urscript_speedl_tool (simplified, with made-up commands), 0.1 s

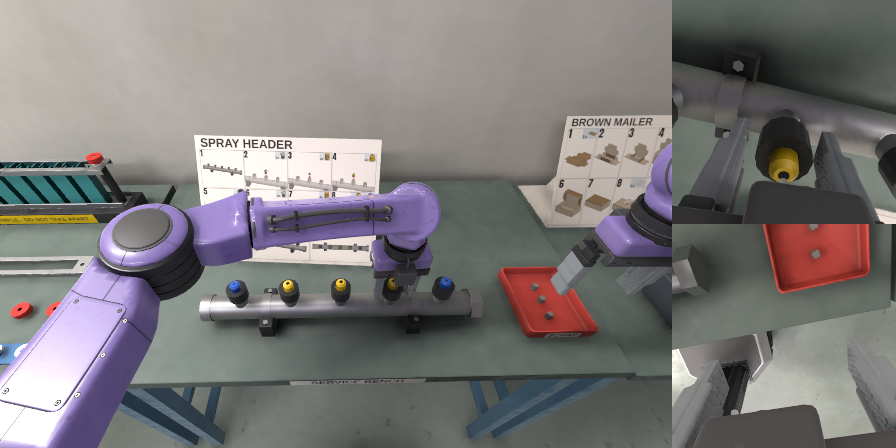R 396 398 262, 0 100 0, 100 0 0, 94. L 110 515 326, 0 100 0, -100 0 -8, 52. Base. Head 0 46. Camera 619, 0 72 70, 100 0 0

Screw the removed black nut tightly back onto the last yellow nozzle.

right: speedl(in_tool([0.000, 0.000, 0.000, 0.00, 0.00, 0.00]), a=5)
right: rq_move(1)
left: speedl(in_tool([0.000, 0.000, 0.000, 0.00, 0.00, -1.86]), a=5)
left: rq_move(114)
set_base([0.000, 0.000, 0.00])
set_head([0.00, 0.00])
